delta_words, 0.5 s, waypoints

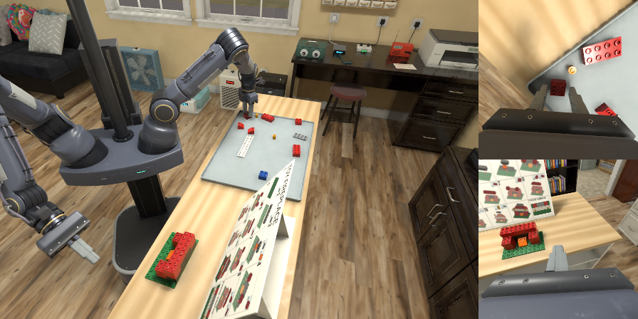R -370 637 340, 74 53 -41, -49 0 -87, 0. L 45 725 1195, 0 100 0, 52 0 -85, 43. Base. Camera 765, 0 66 75, 100 0 0

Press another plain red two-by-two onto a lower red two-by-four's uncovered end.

R right 0 open 1 L down 13 tipaway 0 B500500500
